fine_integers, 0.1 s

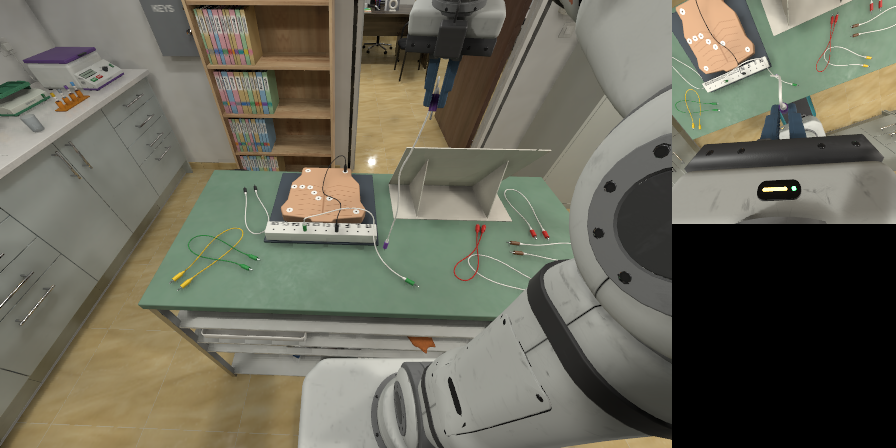R 441 -13 511, 12 -8 -99, -31 -95 3, 11. Base. Head 0 48. Camera 2 150 690, 67 0 -74, 0 -100 0
44056,-1266,51055,30405,-4877,2079,1145,0,0,0,-14,8378

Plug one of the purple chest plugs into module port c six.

43048,2503,50986,30374,-5061,2192,0,16,-1,1,-17,8377
